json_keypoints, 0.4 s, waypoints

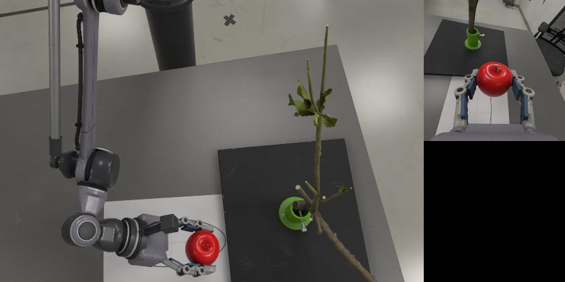R 593 -8 141, 21 78 -59, 97 -11 20, 61. Camera 656 -8 998, -30 5 -95, 17 99 0
{"arm": {"points": [568.0, -101.9, 211.6, 553.8, -3.5, 133.1, 632.8, -12.4, 149.6]}}

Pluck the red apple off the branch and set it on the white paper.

{"arm": {"points": [522.8, -150.5, 143.3, 537.4, -44.0, 79.0, 603.0, -70.7, 89.5]}}
